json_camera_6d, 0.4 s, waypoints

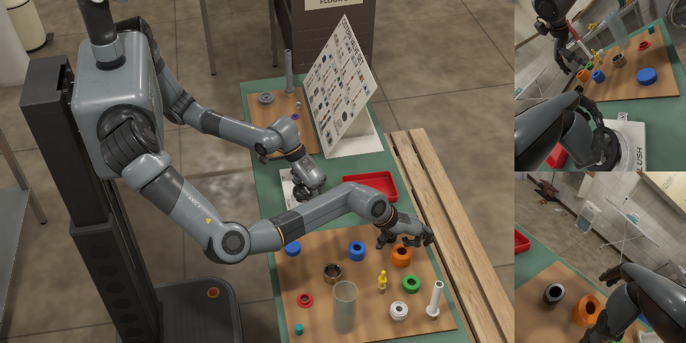R 378 184 1522, 8 70 71, 99 -14 3, 96, tips 17 -13 122, 29 106 124, 6 107 124, -13 40 67. L 151 79 1706, 8 71 70, -73 -44 52, 0, tips 17 -35 107, 24 -53 109, 6 -45 64, -14 -42 57. Base. Camera 1310, -8 -71 -70
{"right": {"position": [0.378, 0.184, 1.522], "rotation": [-0.127, -0.695, 0.708, 0.989, -0.145, 0.035], "gripper": 0.096, "thumb": [0.017, -0.013, 0.122], "index": [0.029, 0.106, 0.124], "middle": [0.006, 0.107, 0.124], "ring": [-0.013, 0.040, 0.067]}, "left": {"position": [0.151, 0.079, 1.706], "rotation": [-0.678, 0.559, -0.478, -0.730, -0.437, 0.525], "gripper": 0.000, "thumb": [0.017, -0.035, 0.107], "index": [0.024, -0.053, 0.109], "middle": [0.006, -0.045, 0.064], "ring": [-0.014, -0.042, 0.057]}, "base": [0.000, 0.000, 0.000]}

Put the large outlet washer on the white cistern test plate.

{"right": {"position": [0.378, 0.184, 1.522], "rotation": [-0.127, -0.695, 0.708, 0.989, -0.145, 0.035], "gripper": 0.096, "thumb": [0.017, -0.013, 0.122], "index": [0.029, 0.106, 0.124], "middle": [0.006, 0.107, 0.124], "ring": [-0.013, 0.040, 0.067]}, "left": {"position": [0.150, 0.087, 1.713], "rotation": [-0.681, 0.538, -0.498, -0.724, -0.390, 0.568], "gripper": 0.000, "thumb": [0.018, -0.038, 0.106], "index": [0.025, -0.049, 0.106], "middle": [0.006, -0.045, 0.064], "ring": [-0.013, -0.042, 0.057]}, "base": [0.000, 0.000, 0.000]}
